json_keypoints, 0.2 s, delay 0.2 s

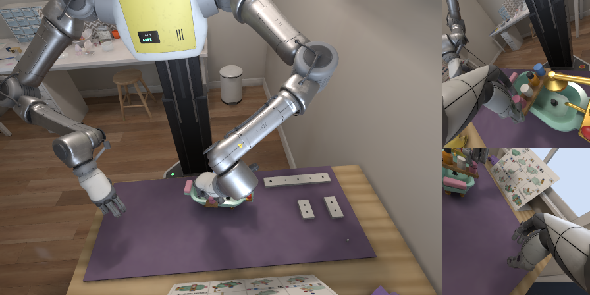R 536 -195 120, 0 0 -100, 82 57 0, 39, tips 14 23 134, 26 78 135, 7 79 135, -11 44 71. L 539 122 129, -2 -3 -100, 65 76 -3, 9, tips 17 -33 122, 18 -69 124, 7 -48 69, -11 -46 62. Base. Camera 947 163 780, -69 1 -72, 6 100 -5
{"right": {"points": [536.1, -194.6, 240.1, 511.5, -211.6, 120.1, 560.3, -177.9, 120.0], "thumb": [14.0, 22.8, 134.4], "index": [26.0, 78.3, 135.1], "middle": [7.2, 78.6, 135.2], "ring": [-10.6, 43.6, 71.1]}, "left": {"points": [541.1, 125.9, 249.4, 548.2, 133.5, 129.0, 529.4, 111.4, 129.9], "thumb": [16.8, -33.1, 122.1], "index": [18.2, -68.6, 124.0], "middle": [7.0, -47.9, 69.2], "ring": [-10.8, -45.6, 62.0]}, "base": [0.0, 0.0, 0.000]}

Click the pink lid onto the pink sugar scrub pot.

{"right": {"points": [536.2, -194.6, 240.0, 511.4, -211.7, 120.1, 560.4, -177.9, 119.9], "thumb": [14.2, 22.9, 134.4], "middle": [7.2, 78.6, 135.3], "ring": [-10.7, 43.3, 70.4]}, "left": {"points": [541.1, 125.9, 242.7, 545.3, 130.1, 122.5, 532.4, 114.9, 123.1], "thumb": [16.8, -37.9, 121.0], "index": [18.9, -64.4, 122.2], "middle": [7.0, -47.9, 69.1], "ring": [-10.8, -44.8, 62.4]}, "base": [0.1, -0.1, 0.000]}
